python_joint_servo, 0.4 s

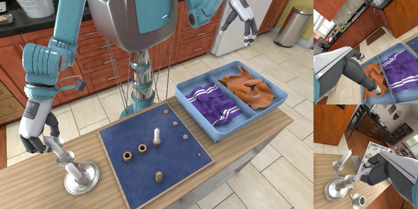R joints -1 30 35 110 6 -90 35, 337 -600 278, 3 -3 -100, 45 -89 4, 11, tips 15 35 124, 24 61 125, 6 61 125. L joints 30 1 -21 123 -3 -114 20, 448 127 372, 0 0 -100, -100 0 0, 96, tips 15 12 123, 21 -106 124, 4 -106 125. Torso joints 478. Base. Camera 702 -559 713, -46 46 -75, 69 72 2
right.servo_j([-0.019, 0.521, 0.611, 1.914, 0.099, -1.571, 0.619])
right.gripper.move(0.011)
right.move_thumb(0.015, 0.035, 0.124)
right.move_index(0.024, 0.061, 0.125)
right.move_middle(0.006, 0.061, 0.125)
left.servo_j([0.528, 0.014, -0.373, 2.141, -0.045, -1.997, 0.352])
left.gripper.move(0.096)
left.move_thumb(0.015, 0.012, 0.123)
left.move_index(0.021, -0.106, 0.124)
left.move_middle(0.004, -0.106, 0.125)
torso.move(0.478)
base.move(0.000, 0.000, 0.000)

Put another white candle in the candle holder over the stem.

right.servo_j([-0.029, 0.511, 0.604, 1.899, 0.092, -1.542, 0.627])
right.gripper.move(0.000)
right.move_thumb(0.017, 0.054, 0.116)
right.move_index(0.022, 0.050, 0.121)
right.move_middle(0.006, 0.051, 0.121)
